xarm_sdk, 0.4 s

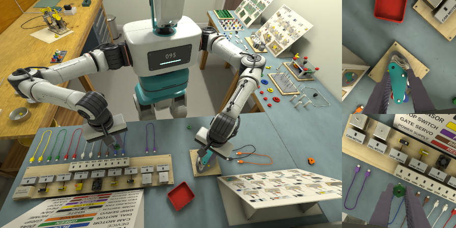R 391 -321 198, 0 0 -100, 2 -100 0, 23. L 541 19 133, 0 0 -100, -84 -54 0, 33. Base. Camera 709 -224 782, -54 23 -81, 36 93 2
right.set_servo_cartesian([390.9, -321.2, 197.7, 179.9, -0.1, 1.3])
right.set_gripper_position(151)
left.set_servo_cartesian([541.0, 19.1, 132.6, -179.8, 0.0, -57.0])
left.set_gripper_position(217)
base.move(0.0, 0.0, 0.0)

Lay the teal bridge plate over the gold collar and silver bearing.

right.set_gripper_position(3)
left.set_servo_cartesian([540.7, 19.2, 127.7, -179.9, 0.0, -57.0])
left.set_gripper_position(320)
base.move(-0.1, 0.0, 0.0)
